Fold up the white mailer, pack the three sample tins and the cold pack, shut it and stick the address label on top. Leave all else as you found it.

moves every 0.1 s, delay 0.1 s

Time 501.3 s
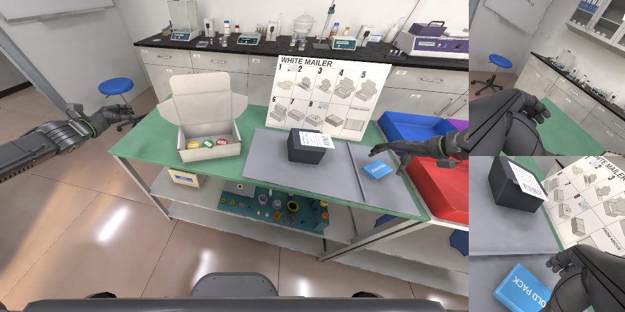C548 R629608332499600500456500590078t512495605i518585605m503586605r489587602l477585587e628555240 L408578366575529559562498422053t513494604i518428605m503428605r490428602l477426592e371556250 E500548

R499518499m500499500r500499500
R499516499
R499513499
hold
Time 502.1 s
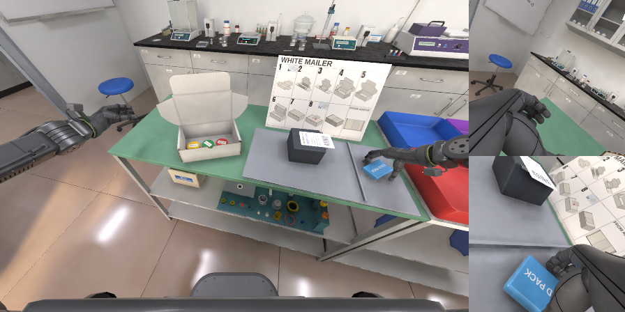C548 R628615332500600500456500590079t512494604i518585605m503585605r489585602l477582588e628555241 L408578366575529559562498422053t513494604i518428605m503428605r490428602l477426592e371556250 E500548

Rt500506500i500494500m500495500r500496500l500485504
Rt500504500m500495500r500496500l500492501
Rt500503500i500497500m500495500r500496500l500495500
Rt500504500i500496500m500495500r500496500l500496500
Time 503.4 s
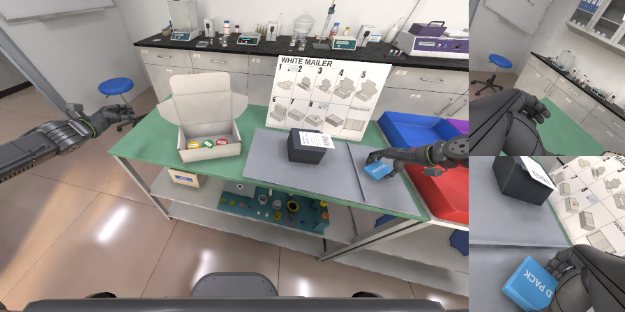C548 R628614332500600500456500590052t513507605i518571606m503572605r489571602l477569592e628555241 L408578366575529559562498422053t513494604i518428605m503428605r490428602l477426592e371556250 E500548

Rt501523497i500488499m500492499l500499500
Rl500498500
hold
Rt500522497
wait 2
R499489498
R498478497
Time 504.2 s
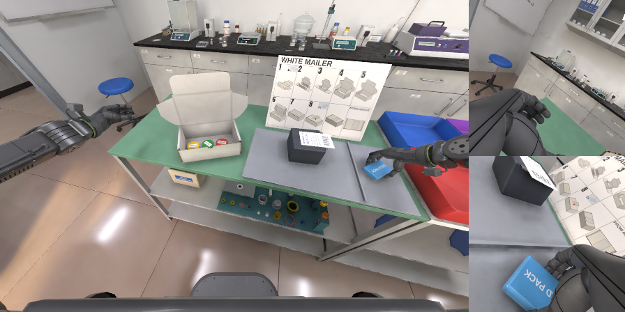C548 R628614332500600500456500590051t513508605i518571605m503571605r489571602l476567592e628555241 L408578366575529559562498422053t513494604i518428605m503428605r490428602l477426592e371556250 E500548

R493462496
R487451495
R477447494500501499500
R467450495500502500500
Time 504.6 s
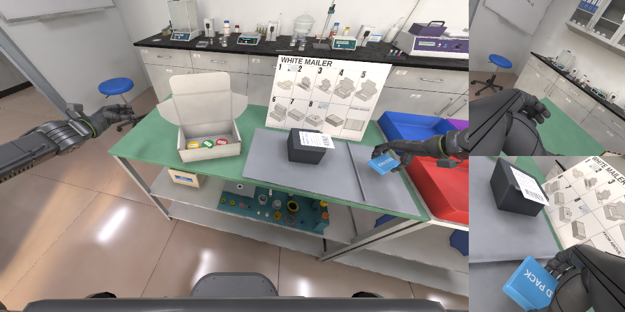C548 R625600331500600500456500590051t513508604i518571605m503571605r489571602l476567592e628554237 L408578366575529559562498422053t513494604i518428605m503428605r490428602l477426592e371556250 E500548

R457457497500503500500
R450465499500503500500
R445475501500503500500
R441483503500503500500
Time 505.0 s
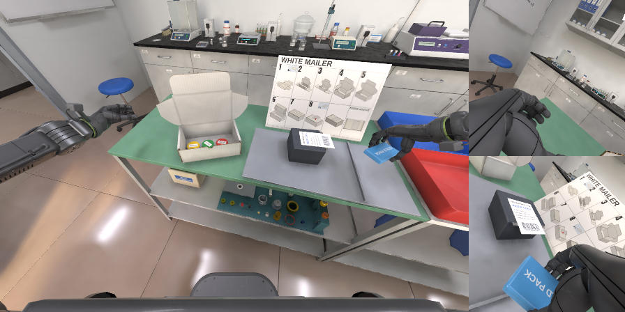C548 R612589330500600500459500591051t513508604i518571605m503571605r489571602l476567592e628553236 L408578366575529559562498422053t513494604i518428605m503428605r490428602l477426592e371556250 E500548

R438488504500503501500
R437490505500503501500
R437492506500503501500
R438493507500503500500e493494533
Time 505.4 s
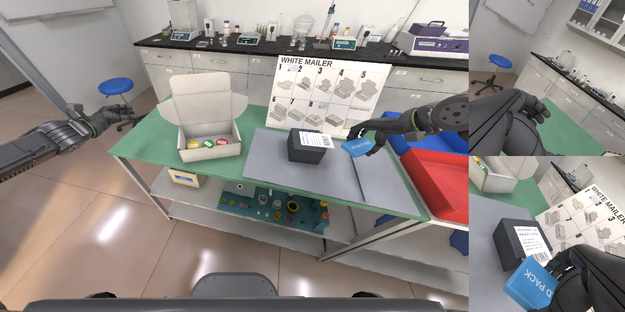C548 R589584332500600500463500593051t513508604i518571605m503571605r489571602l476567592e627552243 L408578366575529559562498422053t513494604i518428605m503428605r490428602l477426592e372556250 E500548

R438495506500503500500
R438496506500503501500
R439498505500503501500
R440498505501503501500e483493543
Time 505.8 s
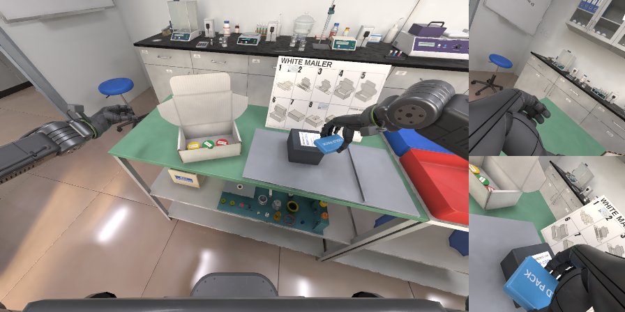C548 R571584334501600499466501594051t513508604i518571605m503571605r489571602l476567592e625551253 L408578366575529559562498422053t513494604i518428605m503428605r490428602l477426592e372556250 E500548

R440499507501503500500
R440499508501503500500
R439500510500504500500
R438501511500504501500e465492551
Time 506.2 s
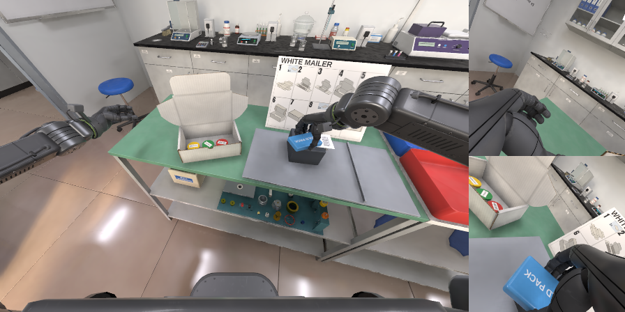C548 R551584337501600500470501595051t513508604i518571605m503571605r489571602l476567592e619549268 L408578366575529559562498422053t513494604i518428605m503428605r490428602l477426592e372556250 E500548

R439502512500504501500e460487549
R440503514501504501500e457481545
R441504514501504500500e453476541
R441505514501504500500e449478538
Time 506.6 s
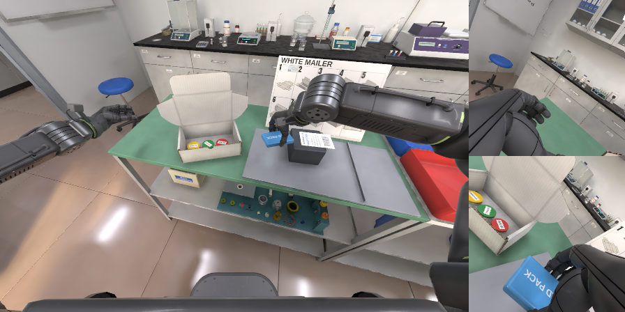C548 R528585342500600499475501597051t513508604i518571605m503571605r489571602l476567592e603543287 L408578366575529559562498422053t513494604i518428605m503428605r490428602l477426592e372556249 E500548

R441505514501503500500t499522497r501497499e446477534
R441505515501503500500
R442504517e443489528
R444504520501503501500
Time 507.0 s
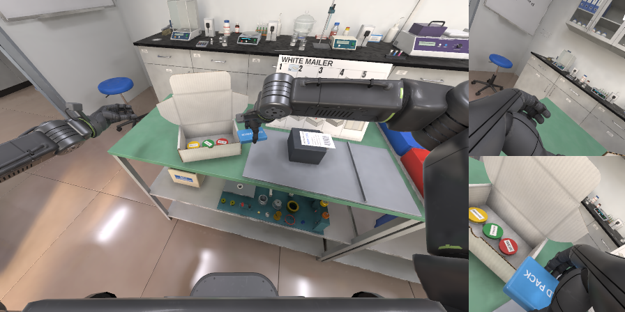C548 R508586347501600499479501598051t512508604i518571605m503571605r490572602l476567592e584536298 L408578366575529559562498422053t513494604i518428605m503428605r490428602l477426592e372556249 E500548

R445504524
R447504528501502501500
R447506530e438508515
R448509530501501500500
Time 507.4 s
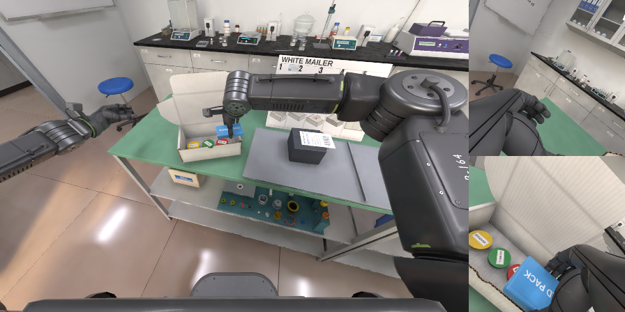C548 R491588355500600499481501598051t512508604i518571605m503571605r490572602l476567592e570537304 L408578366575529559562498422053t513494604i518428605m503428605r490428602l477426592e372556249 E500548

R450517525501501500500
R454527520
R467539512t502522497i499488499
R480548507
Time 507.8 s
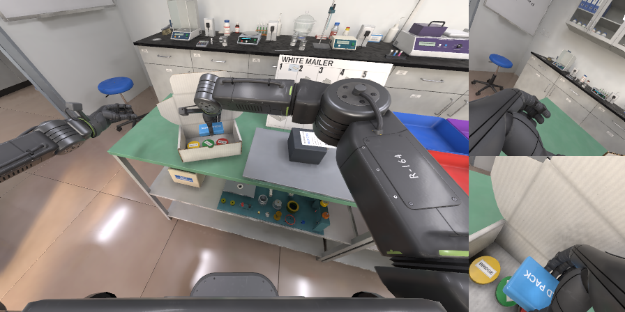C548 R475594363501600499482501598051t511508604i518571605m503571605r490572602l476567592e550541307 L408577365575529559562498422053t513494604i518428605m503428605r490428602l477426592e372556249 E500548

R492546502501500501500
R498539499
R501524498
hold
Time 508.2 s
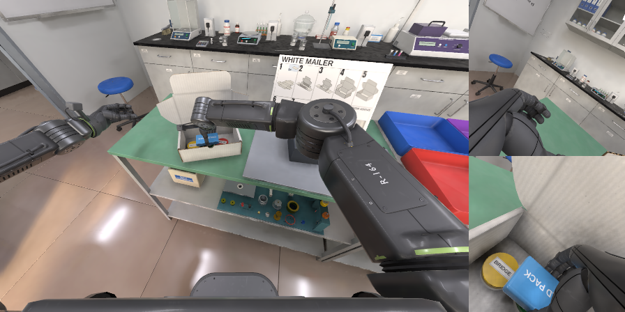C548 R471609364500600499482501598051t512508604i517571605m503571605r490571602l476567592e543552307 L408577365575529559562498422053t513494604i518428605m503428605r490428602l477426592e372556249 E500548

R502503499
hold
hold
hold
hold
